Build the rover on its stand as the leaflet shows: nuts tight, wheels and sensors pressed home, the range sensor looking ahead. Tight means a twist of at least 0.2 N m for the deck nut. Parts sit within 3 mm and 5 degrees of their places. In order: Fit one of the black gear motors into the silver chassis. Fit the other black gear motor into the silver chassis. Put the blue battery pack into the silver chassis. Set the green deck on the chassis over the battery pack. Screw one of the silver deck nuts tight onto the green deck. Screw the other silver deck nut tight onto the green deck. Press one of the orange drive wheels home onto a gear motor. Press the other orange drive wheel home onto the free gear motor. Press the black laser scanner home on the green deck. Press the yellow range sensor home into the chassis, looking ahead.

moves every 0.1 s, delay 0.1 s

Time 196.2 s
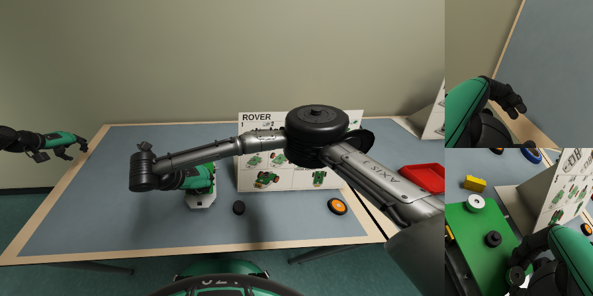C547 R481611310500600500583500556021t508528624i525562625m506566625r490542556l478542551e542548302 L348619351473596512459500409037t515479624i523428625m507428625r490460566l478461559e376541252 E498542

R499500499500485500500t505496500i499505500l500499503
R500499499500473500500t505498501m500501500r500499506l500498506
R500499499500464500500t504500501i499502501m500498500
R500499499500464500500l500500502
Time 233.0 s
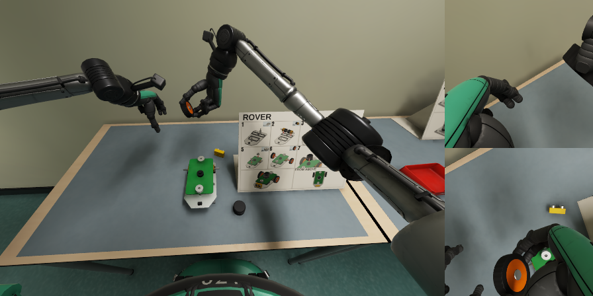C548 R473569358419547465533586538049t516515624i523580625m506579625r490543556l478542551e555552302 L448580357511599509509508401076t515499624i523408625m507408625r490460566l478461559e384526267 E498542

R500541499 L540489493507498488500
R500527499 L525492495504499492500
R500513499 L511496497502499496500
hold
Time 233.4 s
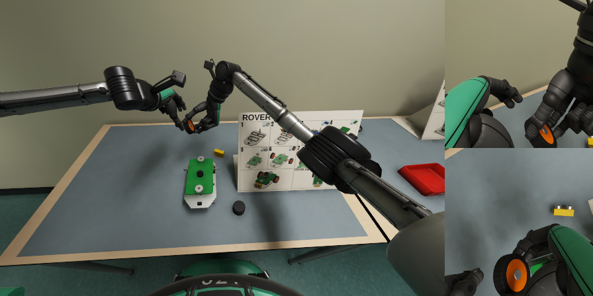C547 R472586358418546465533587537049t516515624i523580625m506579625r490543556l478542551e555560300 L466575355527594520515516402076t515499624i523408625m507408625r490460566l478461559e386527271 E498542

hold
hold
R500500500 L502509501t500495500i500505500m500505500
L504518502499499500500
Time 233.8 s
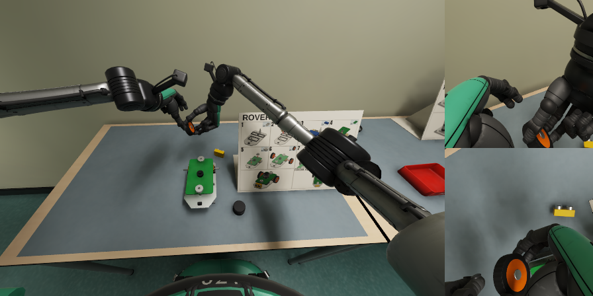C547 R472587358418546465533587538049t516515624i523580625m506579625r490543556l478542551e556560300 L467575355528594520515516403076t515499624i523408625m507408625r490460566l478461559e387527272 E498542

L505524502499498500500t500495500i500505500m500505500e507505509
L505523503t500496500
L506520503t500488500i500506500m500506499r500500498l501500498
Rt501533491i499484497 L505515503t500498500i500502500m500501500r501500500l501500500
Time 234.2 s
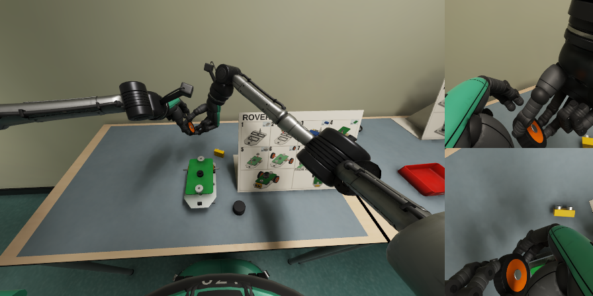C547 R472587358418546465533587538049t516515624i523580625m506579625r490543556l478542551e556560300 L469583356528594520517516403065t515493624i523413625m507413625r490460566l478461559e389529274 E498542

L502508502t500503500i500499500m500499500r500500501
Lt500506500r500500501
hold
Lt500501500
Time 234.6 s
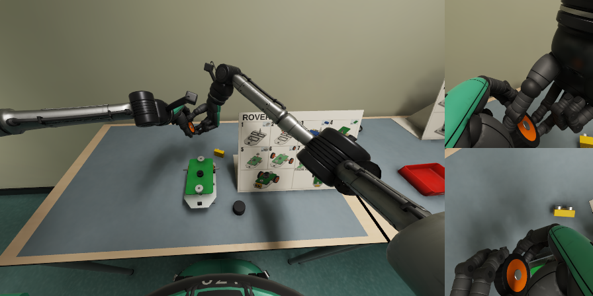C547 R472587358418546465533587538049t515515624i524580625m506579625r490543556l478542551e556560300 L470587357528594520517516403063t515492625i523414625m507414625r490460566l479461559e390531276 E498542

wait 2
L500501499t500495500i500506500m500506500
L500502500t500489500i500511500m500511500
Lt500489500i500511500m500511500
Lt500501500i501500500m499500500
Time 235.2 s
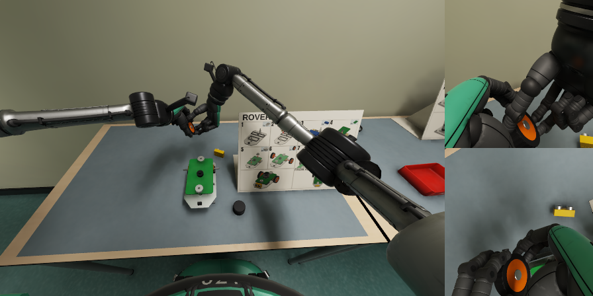C547 R472587358418546465533587538049t515515624i524580625m506579625r490543556l478542551e556560300 L470588357528594520517516403053t515488625i524420626m507420625r490460566l479461559e390531276 E498542

L500500499t501485498i499505499m499505498r500500498l500500499
Lt502470494i499512498m499512497r500500497l500500497
Lt503460489i498519497m500518495r500500497
Lt503462489i498519496r500500497l501500497
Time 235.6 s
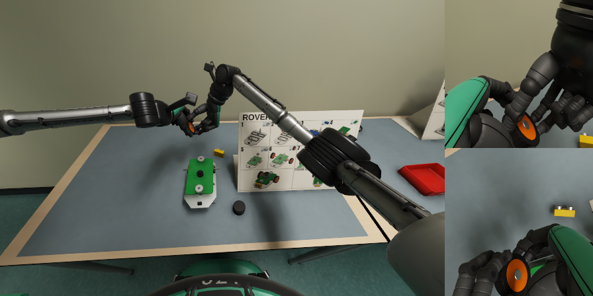C547 R472587358418546465533587538049t515515624i524580625m506579625r490543556l478542551e556560300 L470588357528594520517516403050t515486624i524421625m506420625r490460564l479461557e390531276 E498542

Lt503460488i498522496m500522494r500500497
Li498513497m500525493r500500497l501499498
Lt502465490i498506499m500525493r500500497l500500498
Lt501470492i499499500m501519495l500500498
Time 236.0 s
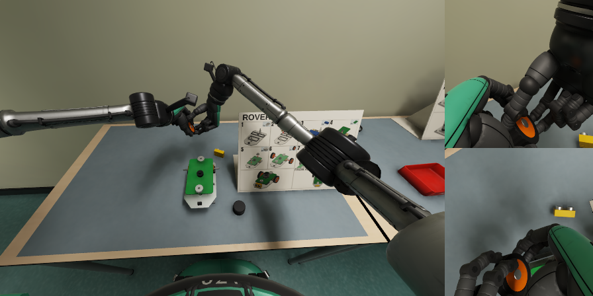C547 R472587358418546465533587538049t515515624i524580625m506579625r490543556l478542551e555560300 L470588356528594520517516403042t516483624i524434624m505419625r490460560l479460555e390531276 E498542

Lt501468491i499500500m501523493r500499497l500500498
Lt502463488i498504499m501526492l500499498
Lt502462488i498505499
Lr499499499l500499499
Ll500499499
hold
Lr500498499
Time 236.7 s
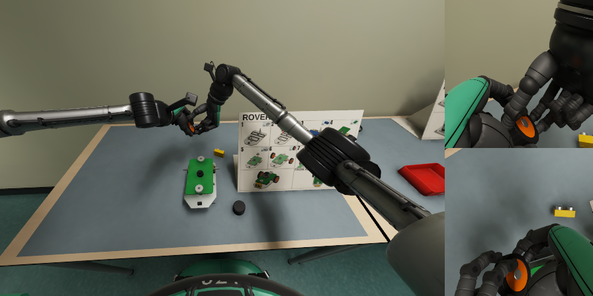C547 R472587359418546465533587538049t515515624i524580625m506579625r490543556l478542551e555560300 L470588356528594520517516403042t516483624i524433624m506419625r490457556l478458551e390531276 E498542

Rt501525495i498488499m500486497
Rt500509499i499496500m500495499
Rt500499500i500501500m500501500
Rt500499500m500501500
Rt500498500i500501500m500501500
Rt500498500i500502500m500501500 Lt501462488
Rt500494500i500505500m500505500r500499501l500499501
Ri500505500r500500503 Lt501463488m500528491
Rt499497500i500502500m500502500r500499504l501498505
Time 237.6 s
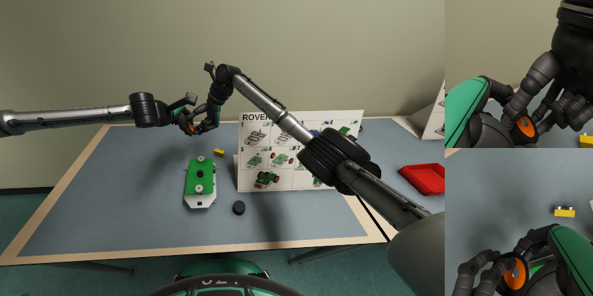C547 R472587358418546465533587538058t516511624i524584626m506583625r490543556l478542551e556560300 L470588357528594520517516403042t515482624i524433624m506418626r490457556l478458551e390531276 E498542

Rt499500500i500498500m500499500r500497505l501499504
Rr500498506
Rt500501500l501499503
Rt500501500r500500503
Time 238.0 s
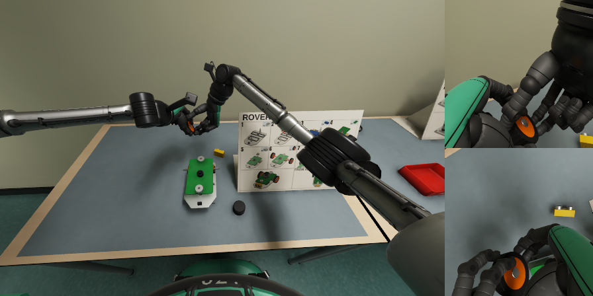C547 R472587358418546465533587538062t515508624i524585626m506585626r490540562l479540555e556560300 L470588357528594520517516403042t515482624i524433624m505418626r490457556l478458551e390531276 E498542

Rr500500502l500499502
Rl500500502
R501499500t500497500i500502500m500503500
R507494501
R514488502501500499500t500498500i500502500
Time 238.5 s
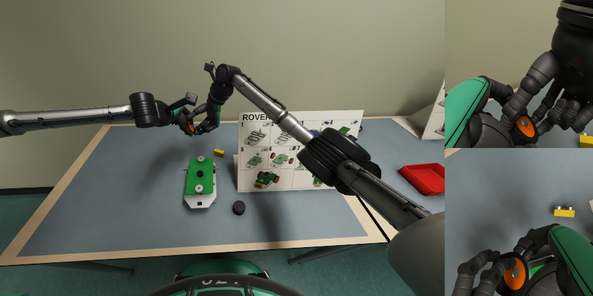C547 R473587358418546465533587538063t515508624i524586626m506586626r490540566l479539559e556560300 L470588357528594520517516403042t515482624i524433624m505418626r490457556l478458551e390531276 E498542

R521479504505499498500
R526470505510497497500
R529459506518495494500
R529453507524492491500 L501499499
